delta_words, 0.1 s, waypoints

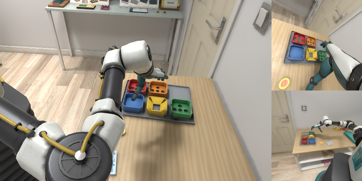R 58 456 527, -2 100 -3, 56 3 83, 96, tips 15 -36 107, 21 129 107, 4 130 108, -13 131 104, -30 124 85. Base. Camera 632, 3 66 75, 100 -4 0

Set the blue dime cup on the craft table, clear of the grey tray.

R down 4 ccw 1t500500500i500500500m500500500r500500500l500502499 B500500500
